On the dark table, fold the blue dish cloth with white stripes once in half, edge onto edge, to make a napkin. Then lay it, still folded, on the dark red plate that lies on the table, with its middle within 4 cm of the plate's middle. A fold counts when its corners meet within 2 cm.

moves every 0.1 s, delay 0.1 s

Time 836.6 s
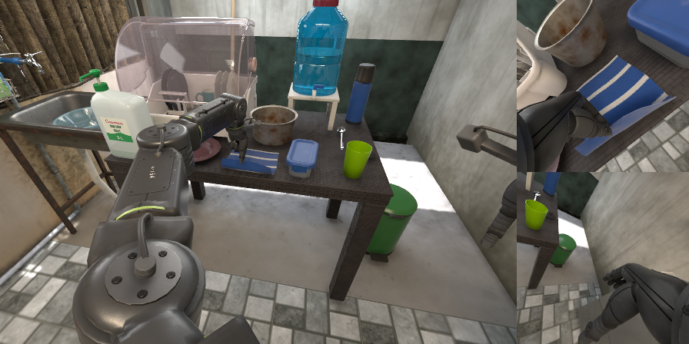C536 R580562303500600500583500556080t513490603i518589604m503590605r489590602l476588586e587515217 L483614422493592462482461410000t512464606i514456606m505462553r491464547l482465543e455560347

L504494526515500498500
R499499499 L505496530518500498500
L506498533521500497500
L506500534523500497500
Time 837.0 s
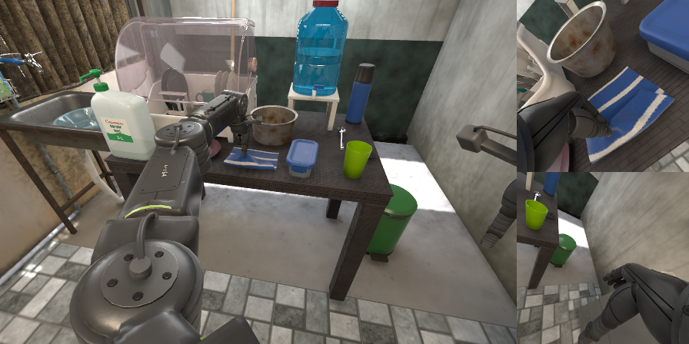C536 R580562303500600500583500556080t513490603i518589604m503590605r489590602l476588586e587515217 L485612431495596474481473406000t512464606i514456606m505462553r491464547l482465543e461560348

L506503533525500496500
L505506529526499496500
L506509526526499495500
L507512521522500496500
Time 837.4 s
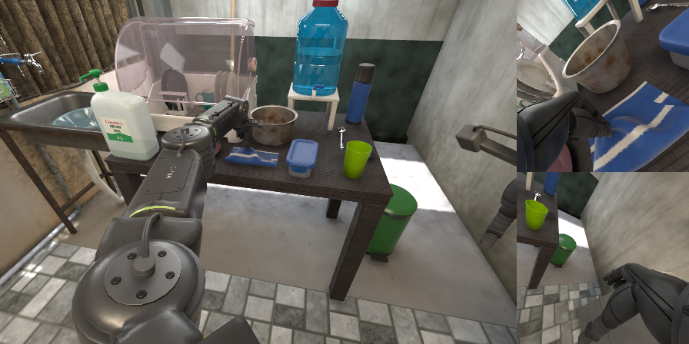C536 R580562303500600500583500556080t513490603i518589604m503590605r489590602l476588586e587515217 L487613441499600495480494402000t512465606i514457605m505462553r491464547l482465543e462563348

L508514517518501496500
L508515513515500497500
L507513509513500498500
L505508505509500499500
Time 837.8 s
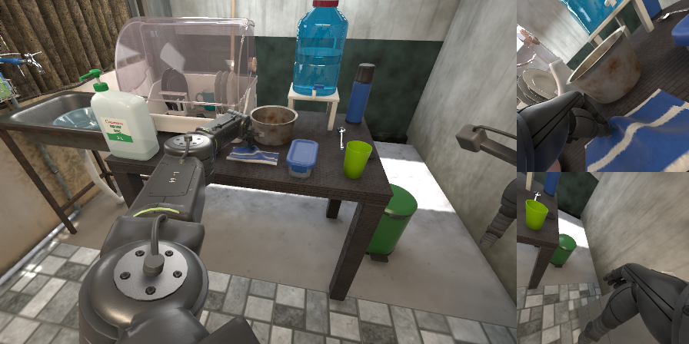C536 R580562303500600500583500556080t513490603i518589604m503590605r489590602l476588586e587515217 L490618450504598519481520404000t512465606i514457605m505462553r491464547l482465543e463567348

hold
hold
hold
hold
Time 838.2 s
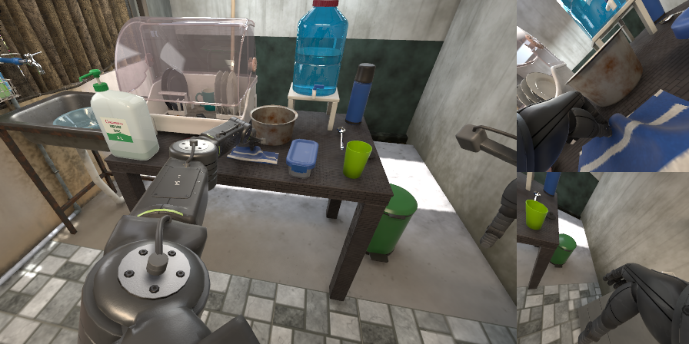C536 R580562303500600500583500556080t513490603i518589604m503590605r489590602l476588586e587515217 L492620452505596527481527406000t512465606i514458605m505462553r491464547l482465543e464569348

hold
hold
L500498497
L500498496
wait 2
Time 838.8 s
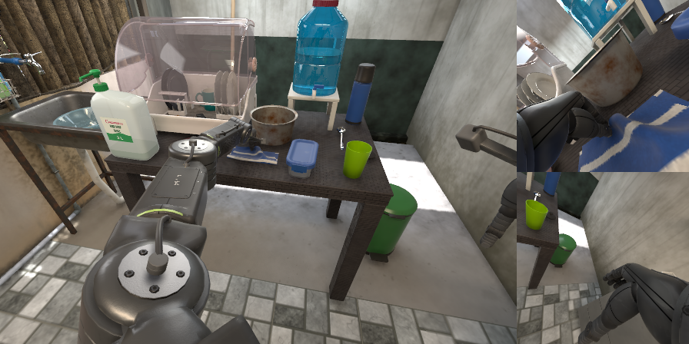C536 R580562303500600500583500556080t513490603i518589604m503590605r489590602l476588586e587515217 L492620452505596527481527406000t512465606i514458605m505462553r491464547l482465543e464569348

hold
hold
Lt502486495i502513495m500500501r500500501l500500501
Lt502495497i501504498m500501504r500501503l501502502
Lt500503499i499495500m500500505r500502506l501503504
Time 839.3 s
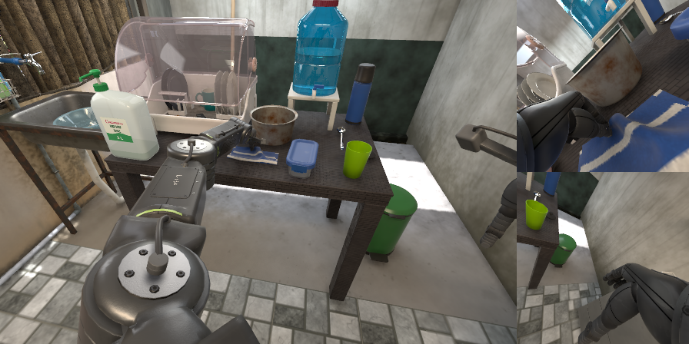C536 R580562303500600500583500556080t513490603i518589604m503590605r489590602l476588586e587515217 L492620452505596527481527406000t513465606i516458605m505462553r491464547l482465543e463569348

Lt499505499i496491501m500501507r500502506l500501504
Lt502504498i497489500m500501506l500500503
Li497490499r500501503l500500501
Lt500501500i499496499m500500502r500500502l500500501
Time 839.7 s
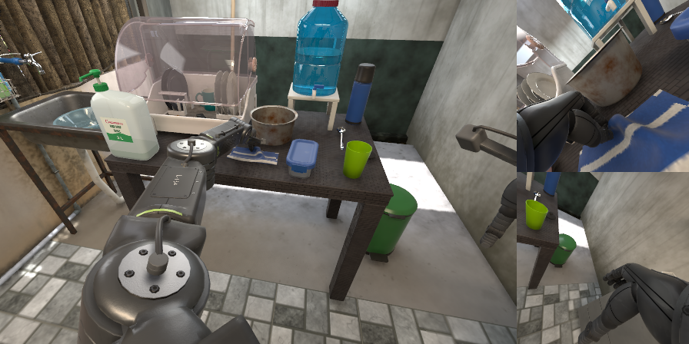C536 R580562303500600500583500556080t513490603i518589604m503590605r489590602l476588586e587515217 L492620452505596527481527406000t512470605i514453606m505464561r492466554l482467547e463569348

Lt500501501l500500501
L500497498t500504500i500497500
L499496498t500501500i500499500l500500501
L499490498t500505500i500495500
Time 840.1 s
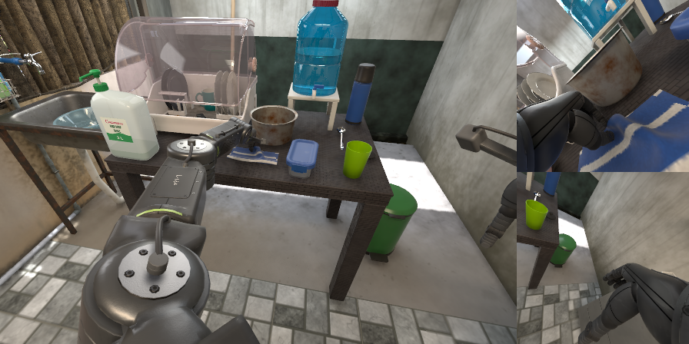C536 R580562303500600500583500556080t513490603i518589604m503590605r489590602l476588586e587515217 L492620452505596527481527406004t513472605i513449605m505464562r492466555l482467548e463569348

L499483498l501500501
L500481497t500504500
L500486497
hold
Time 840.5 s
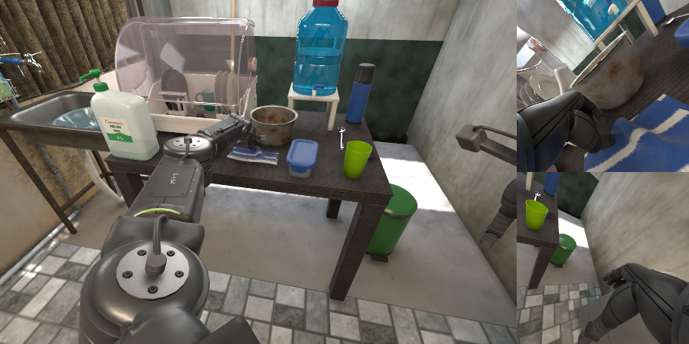C536 R580562303500600500583500556080t513490603i518589604m503590605r489590602l476588586e587515217 L491617452505596527481527406011t513478605i513444605m505464563r492466556l482467550e461567348

L500497498
hold
hold
L503500494496497500500
L505501490491493501500
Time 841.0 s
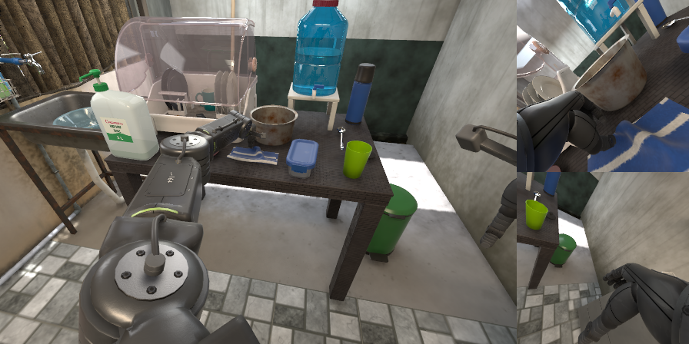C536 R580562303500600500583500556080t513490603i518589604m503590605r489590602l476588586e587515217 L491615452505596527481527406012t513478604i513443605m505464563r492466556l482467550e460566348

L508503487487490501500
L509504486486489502500
L511506487490487501500
L515508489496485501500
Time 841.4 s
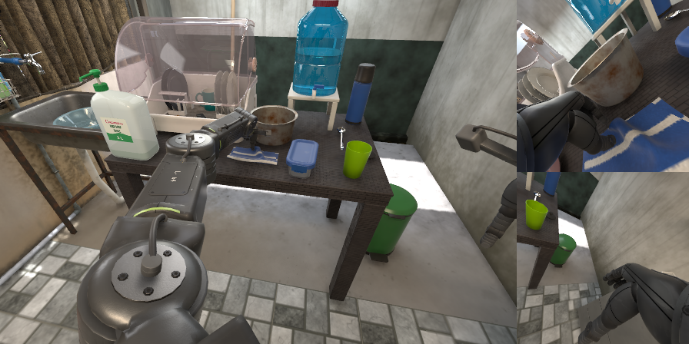C536 R580562303500600500583500556080t513490603i518589604m503590605r489590602l476588586e587515217 L493616448502599516490516402012t513478604i513443605m505464563r492466556l482467550e464566348

L517510491500487500500
L519509493
L521507493500498500500
L524504492500502500500
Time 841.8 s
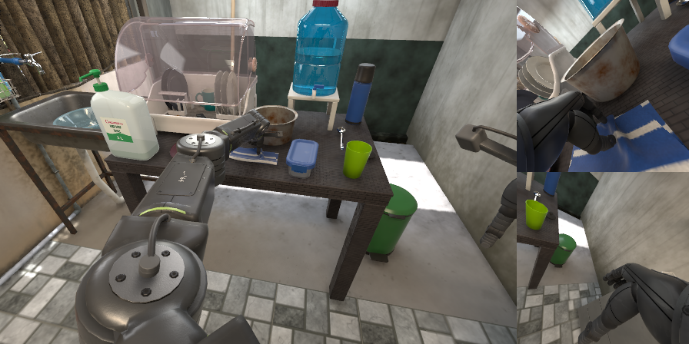C536 R580562303500600500583500556080t513490603i518589604m503590605r489590602l476588586e587515217 L498620446500599512504512401012t513478604i513443605m505464563r492466556l482467550e469566348

L526501492500506501500
L527497491500508500500
L520490490499510500500e499494501
L509481488498511500500e484488500
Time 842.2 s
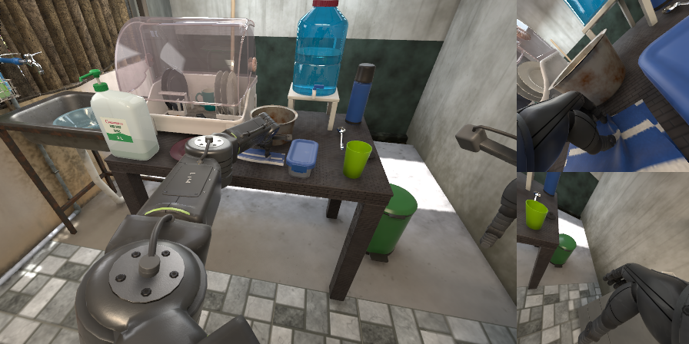C536 R580562303500600500583500556080t513490603i518589604m503590605r489590602l476588586e587515217 L507621444500599512499512401012t513478604i513443605m505464563r492466556l482467550e472567348

L492474486499511500500
L479471486499510500500
L479478489
hold
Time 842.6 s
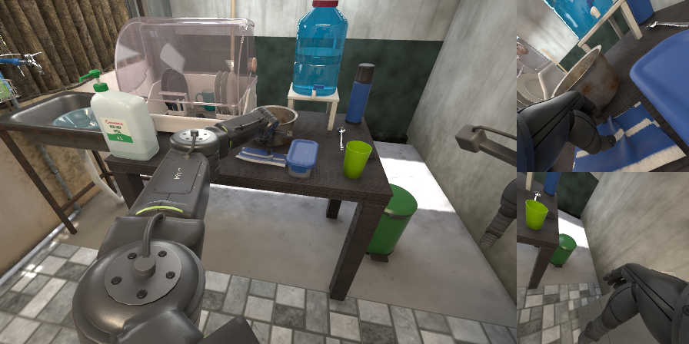C536 R580562303500600500583500556080t513490603i518589604m503590605r489590602l476588586e587515217 L507615440501599511488511401012t513478604i513443605m505464563r492466556l482467550e463563348

hold
L499498498500501500500
hold
hold
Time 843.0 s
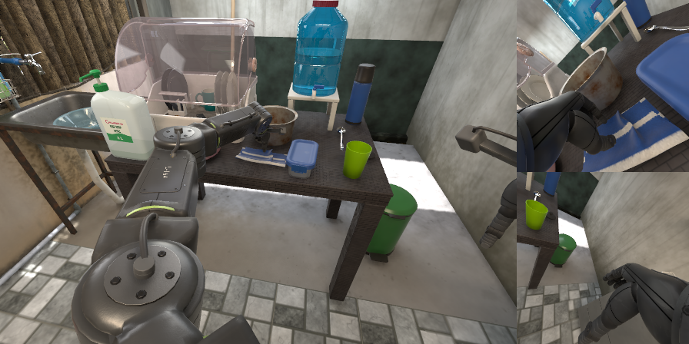C536 R580562303500600500583500556080t513490603i518589604m503590605r489590602l476588586e587515217 L504612439501599511485511402012t513478604i513443605m505464563r492466556l482467550e459562348

hold
hold
hold
L500499500
hold
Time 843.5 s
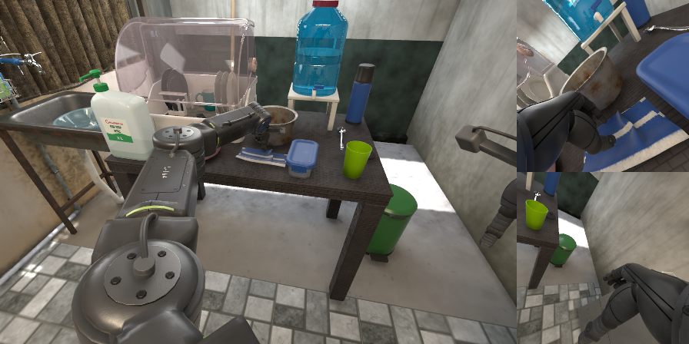C536 R580562303500600500583500556080t513490603i518589604m503590605r489590602l476588586e587515217 L504612439501599511484511402012t513478604i513443605m505464563r492466556l482467550e458562348

hold
hold
hold
L483496494506501499500i500499500
L467494488511501498500t500501500i500498500
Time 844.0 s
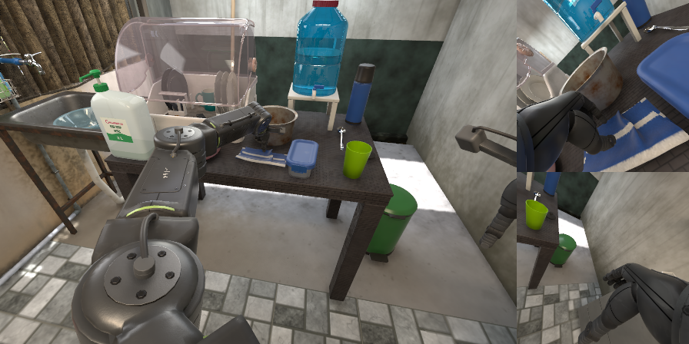C536 R580562303500600500583500556080t513490603i518589604m503590605r489590602l476588586e587515217 L504612439501599511484511402012t513478604i513443605m505464563r492466556l482467550e459562348

L453492483516502497500
L450490481518502496500t500502500
L450491481518502496500
L453492482517503496500t500501500
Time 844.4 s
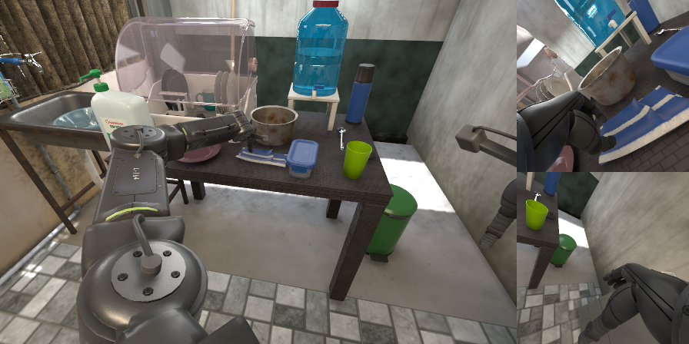C536 R580562303500600500583500556080t513490603i518589604m503590605r489590602l476588586e587515217 L490609436504596528483528406015t513480604i513442605m505464563r492466556l482467550e442559343

L466494486
L481496491506502498500
L493499495
hold
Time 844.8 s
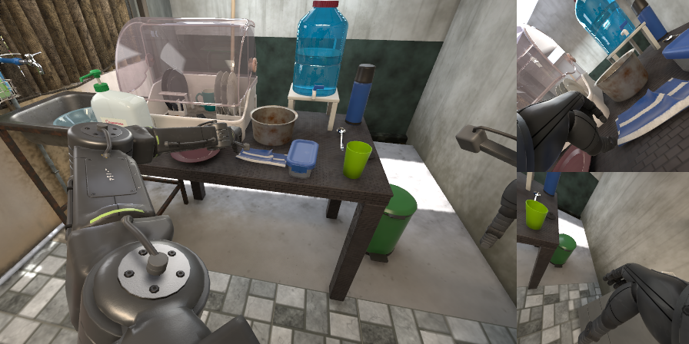C536 R580562303500600500583500556080t513490603i518589604m503590605r489590602l476588586e587515218 L480608433508591540482541410015t512480604i513442605m505464563r492466556l482467550e429555336

hold
hold
L500505503496500501500
L501513509492500502500
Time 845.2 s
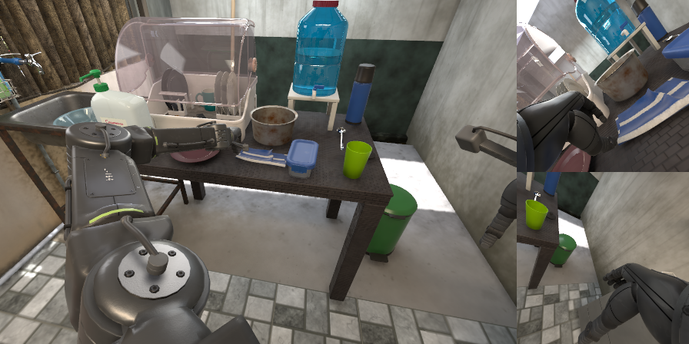C536 R580562303500600500583500556080t513490603i518589604m503590605r489590602l476588586e587515218 L479608432508591540482541410015t512480604i513442605m505464563r492466556l482467550e428554336

L503519513488500503500
L503522513488500503500
L503523508491500502500
L501522504
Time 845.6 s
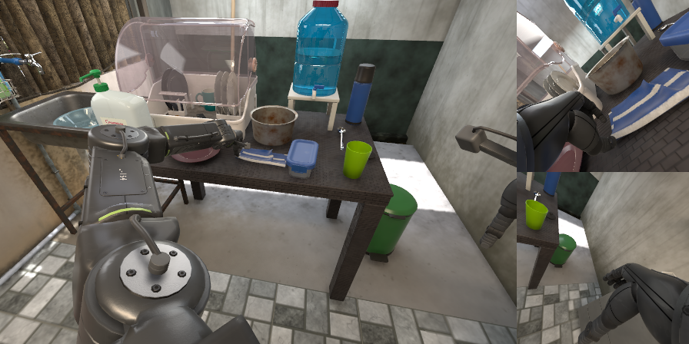C536 R580562303500600500583500556080t513490603i518589604m503590605r489590602l476588586e587515217 L480615436505596528481529406015t512480604i513442605m505464563r492466556l482467550e434557339

L500518501
L500512501t500497500i499502500
L500506501t500496499i500504499
L500503501t500498500i500502500
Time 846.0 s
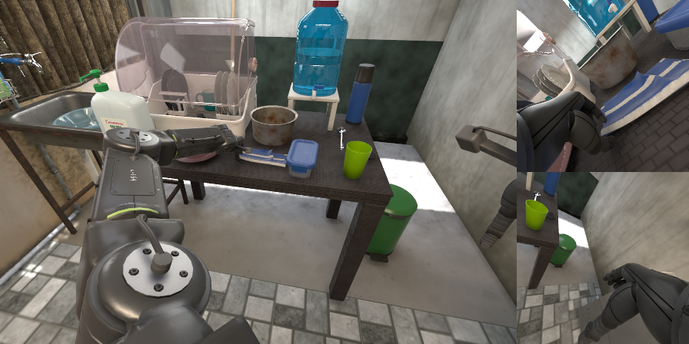C536 R580562303500600500583500556080t513490603i518589604m503590605r489590602l476588586e587515217 L480621437505597526481526405013t513479604i513442605m505464562r492466556l482467550e438560341

hold
L501500500t500496499i500504499m500500499r500500499
L501500500t501491498i501510498m500500497r500500497l500500498
L500500501t501490497i501511497
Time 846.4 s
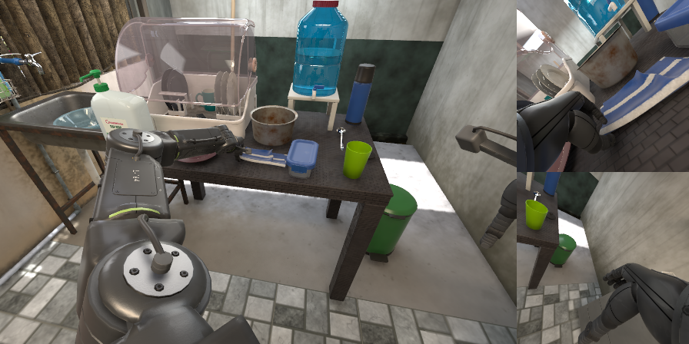C536 R580562303500600500583500556080t513490603i518589604m503590605r489590602l476588586e587515218 L480621438505597526481526405008t513475604i513446605m505464562r492466555l482467550e439560342

L500500500t501492498i501508498m500500497
Lt500494499i501505499m500500497r500500498l501500498
Lr500500498
Lt500496499i500504499m500500497r500500498l500500498
Lt500495499i500505498r500500498l500500498
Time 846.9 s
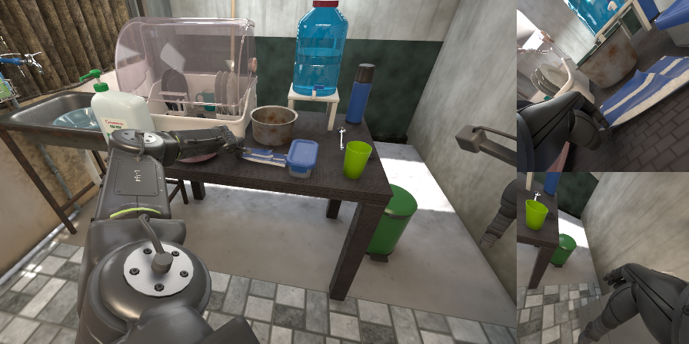C536 R580562303500600500583500556080t513490603i518589604m503590605r489590602l476588586e587515217 L480622438505597526481526405000t514467602i514454603m506464558r492466552l483467547e439561342

Li501506498m500500497r500500498
Lt500494498r500500498l500499498
L499498498m500499498r500499498
hold
L499497498501500500500t500494498m500499499l500499499
L499494498506499499500r500499499
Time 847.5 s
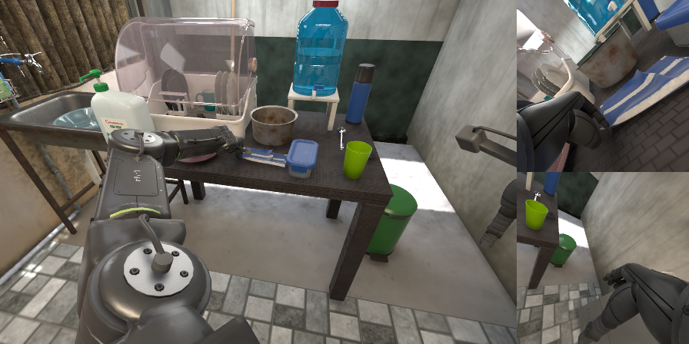C536 R580562303500600500583500556080t513490603i518589604m503590605r489590602l476588586e587515217 L480622438505597526481526405000t513467603i514454604m506463553r492466548l482466543e439561342

L499490499512499498500
L499487499517500497500i501507498
L499486499519500496500r499499499
L498483499519500496500t500493498
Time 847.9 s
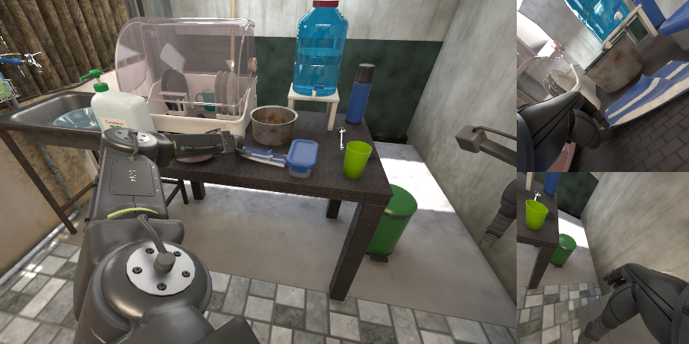C536 R580562303500600500583500556080t513490603i518589604m503590605r489590602l476588586e587515217 L480619438506592538483538409000t513467603i514455604m506462553r492465547l482465543e437560341

L497480500519500496500i501507497
L496477500519500496500
L497475500518499496500t500492498i501508497
L496474501517498496500
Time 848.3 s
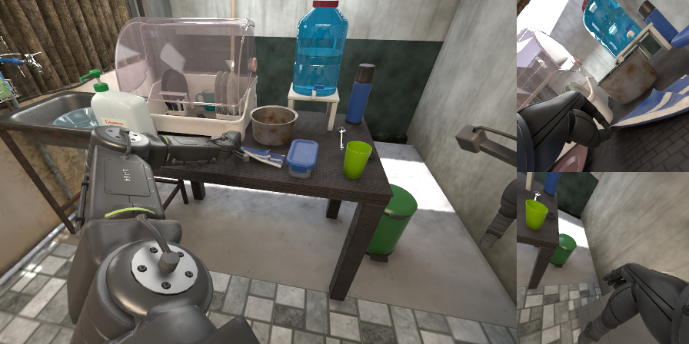C536 R580562303500600500583500556080t513490603i518589604m503590605r489590602l476588586e587515217 L479612439510582556485557419000t513467603i514455604m506462553r491464547l482465543e433558339

L495474502515497497500
L494474502514496498500t501492497
L494475502512496498500i502509497
L495482501509497498500
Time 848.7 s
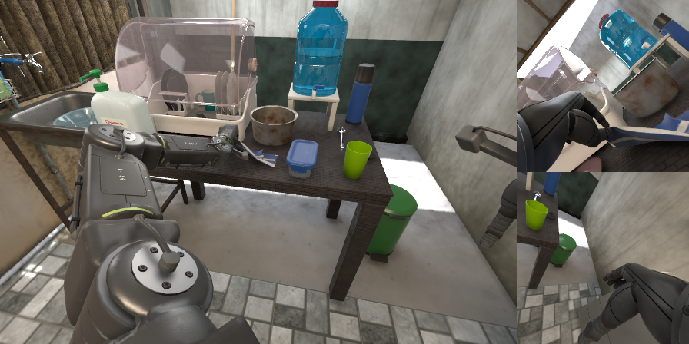C536 R580562303500600500583500556080t513490603i518589604m503590605r489590602l476588586e587515218 L478605440510572568489569428000t513466603i514454604m506462553r491464547l482465543e431557338

L497489500
Lt500492497i501510496
hold
hold
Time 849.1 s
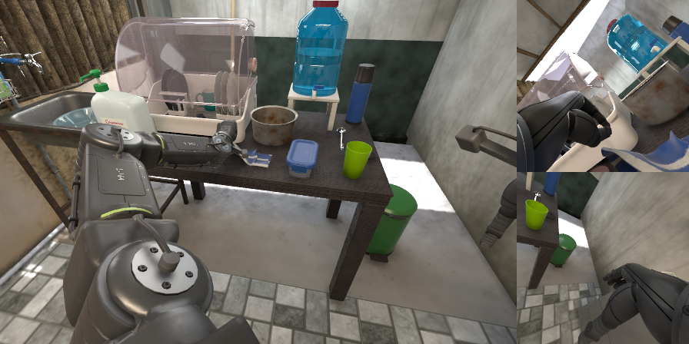C536 R580562303500600500583500556080t513490603i518589604m503590605r489590602l476588586e587515218 L477601441510567574492574434000t513465603i515457604m506462553r491464547l482465543e431556338

Li501507497
Lt500502502i500499502m500501510r501502509l501502507
Lt500500502i500500502
Lt500499501i500502500l500501506
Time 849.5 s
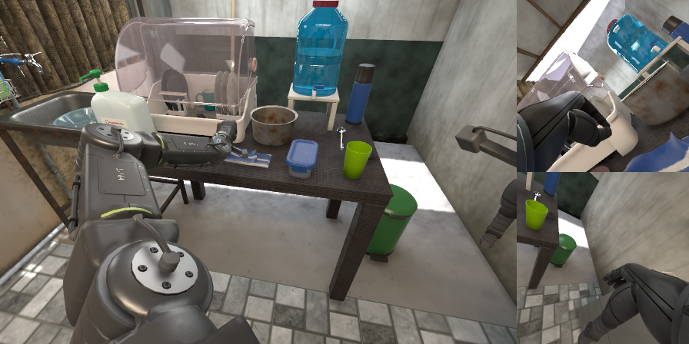C536 R580562303500600500583500556080t513490603i518589604m503590605r489590602l476588586e587515218 L477600441510567574492574434000t512466604i514455606m506464558r492466552l482467546e431556338

Lt500499500i500503499l500500502
L497503497495500501500i500502499
L493508495488501502500i500501500
L489513493482502503500t500504500i499494500
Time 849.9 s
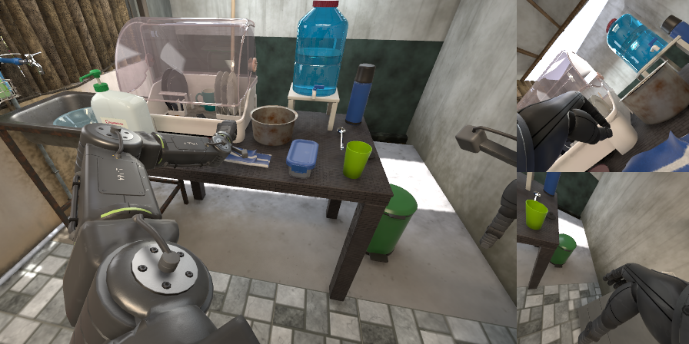C536 R580562303500600500583500556080t513490603i518589604m503590605r489590602l476588586e587515217 L476601441509569572492573432000t512467605i514456605m506463563r492466556l482467550e431556338

L487515491479502504500t500502500i499496500
L487515491478502504500t501505500i500495499
L488515491477503504500i499494500e496498499
L488515491477503503500i499496499
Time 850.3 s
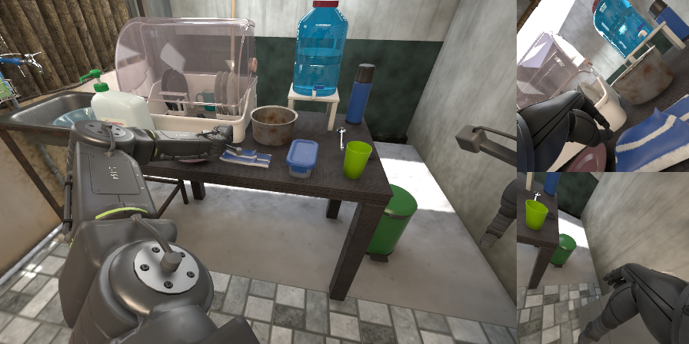C536 R580562303500600500583500556080t513490603i518589604m503590605r489590602l476588586e587515218 L472607438507584554487555417000t513470605i513453606m506463563r492466556l482467550e429554336

L488515491478503503500i500497500
L487516491478502503500t500504500i500496500
L488516491478502504500t500508500i500492500
L492518492482502503500
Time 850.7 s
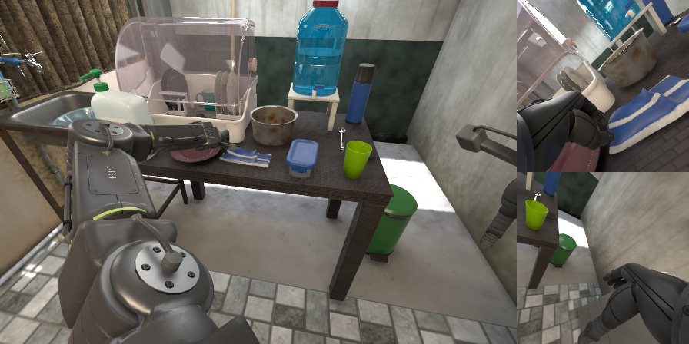C536 R580562303500600500583500556080t513490603i518589604m503590605r489590602l476588586e587515217 L468613435505595532484532407006t513474605i513447606m506463563r492466556l482467550e429553336

L496520494
L499519497495502500500
L500514500t500499500i500502500
L500508501t500498500
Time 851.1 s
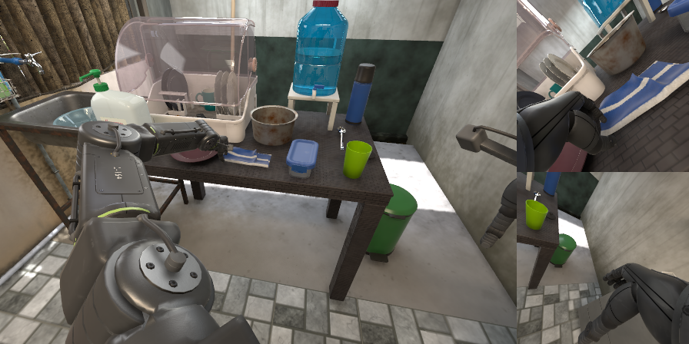C536 R580562303500600500583500556080t513490603i518589604m503590605r489590602l476588586e587515217 L466620434504598519481519404014t513479605i513442606m506463563r492466556l482467550e431555338

L501504501
Lt500498499i500502499
L500500500t500493498i500506498m500500499r500500499l500500499
L500500500t501489497i501510497m500500497r500500497l500500498
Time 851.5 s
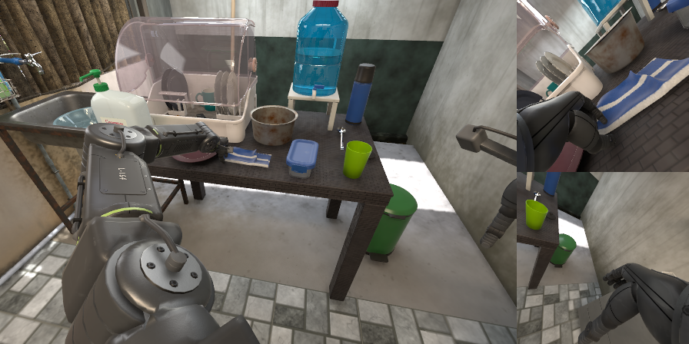C536 R580562303500600500583500556080t513490603i518589604m503590605r489590602l476588586e587515217 L466621434504598519481519404010t513477604i513445605m506463563r492466556l482467550e432556338

L500500500t500489497i501510497
Lt499503502i499497502m499500501r499500501l500500501
Lt499503503i499496503
L500499499t500505502i499495502m500500502r500500502
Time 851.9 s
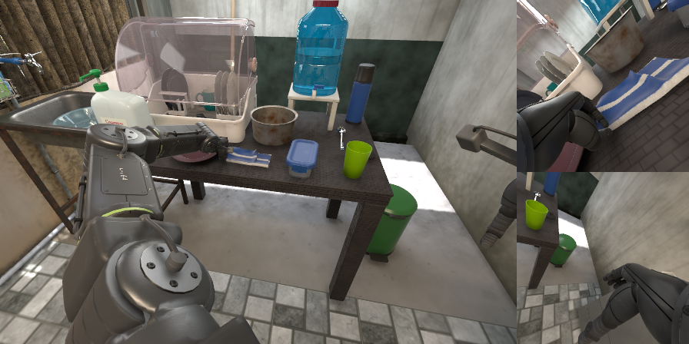C536 R580562303500600500583500556080t513490603i518589604m503590605r489590602l476588586e587515217 L466622435504598519481519404001t513470603i513450604m505463561r492466554l482467549e433557339

Lt501495499i501505499m500500499r500500499l500500499
Lt501490497i502511497m500500497r500500497l500500498
Lt501488496i502512496l501500498
Lm500500497r500500498l501499498
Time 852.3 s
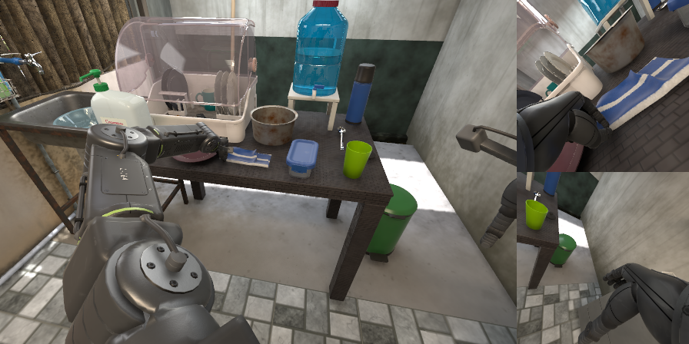C536 R580562303500600500583500556080t513490603i518589604m503590605r489590602l476588586e587515217 L466622435504598519481519404000t513465603i514455604m505463560r492466553l482467548e433557339

Lt499504502i499497502m500500503r500500503l500500502
Lt500502501i500498501m500500503r500500503
Lt499504501i499496501m500500503
Lt500501501i500499501
L500498498t500497501i500502501
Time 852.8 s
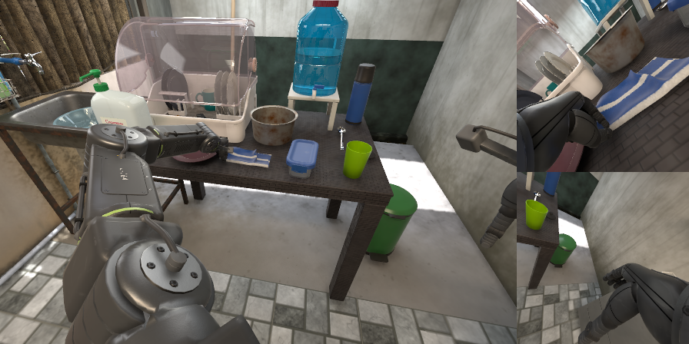C536 R580562303500600500583500556080t513490603i518589604m503590605r489590602l476588586e587515217 L466622435504598519481519404000t513468604i514453605m505463562r492466555l482467550e433557339

Li500504500
Lt500495500i501506499
Lt500494500i501506499
Lt500494499
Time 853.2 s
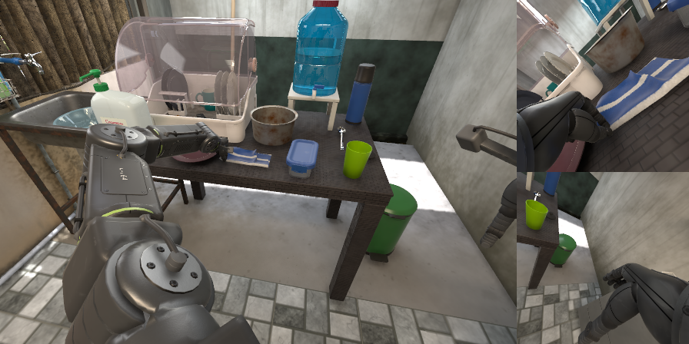C536 R580562303500600500583500556080t513490603i518589604m503590605r489590602l476588586e587515217 L466622435504598519481519404000t512465605i514455606m505463562r492466555l482467550e433557339

Li500503499
L500499498t501490497i501508497m500500499r500500499
Lt501485495i502513495m500500497r500500498l500500498
Lt502483494i503515494r500500497l501500498
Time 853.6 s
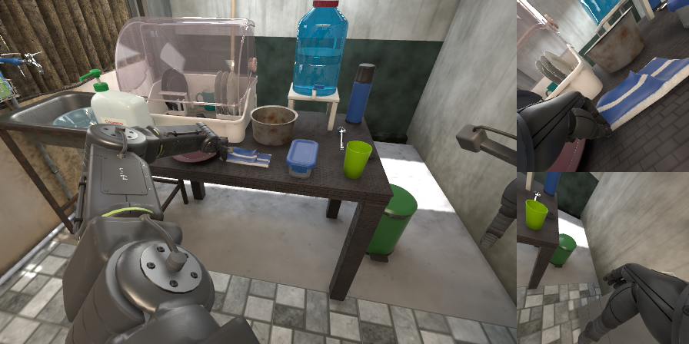C536 R580562303500600500583500556080t513490603i518589604m503590605r489590602l476588586e587515217 L466622434504598519481519404000t512465606i514457605m505463562r492466555l482467550e433557339

Lt503481494i503515494m500500497l501500498
Lt503481494m500500497r500500498l501499498
Lr500500498
Lm500500497r500500498l500500498
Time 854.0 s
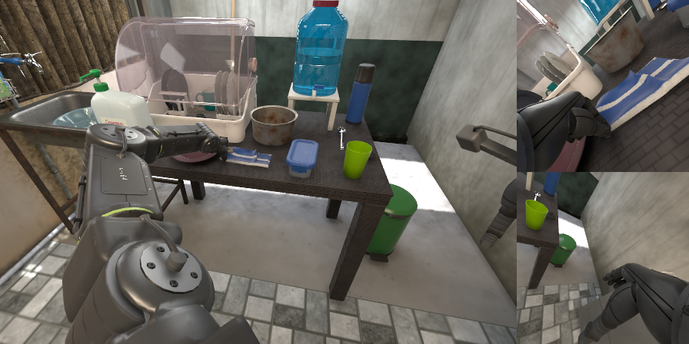C536 R580562303500600500583500556080t513490603i518589604m503590605r489590602l476588586e587515217 L466622434504598519481519404000t511465606i514459605m505463558r492466552l482467547e433557339

Lr500500498l500500498
Lr500500498
Lm500500497r500500498l500500498
Lr500499498
Ll500499499
Lm500500498l500499499
Lr500499499
Ll500499499
hold
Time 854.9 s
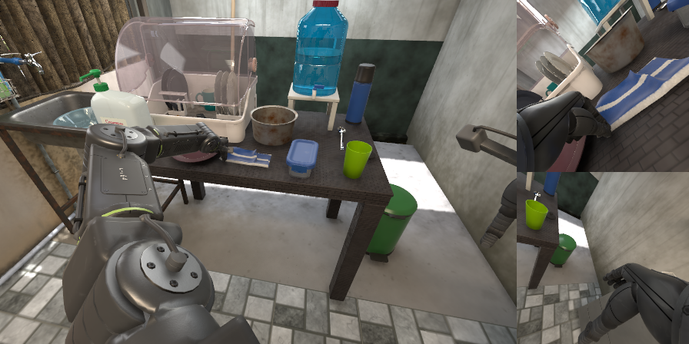C536 R580562303500600500583500556080t513490603i518589604m503590605r489590602l476588586e587515217 L466622434504598519481519404000t510465605i514459605m505462554r492465547l482465543e433557339

Lr499499499
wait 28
L500498499
L500495498504499500500
L500490497509499499500
L500487496514500498500
L500485496516500497500
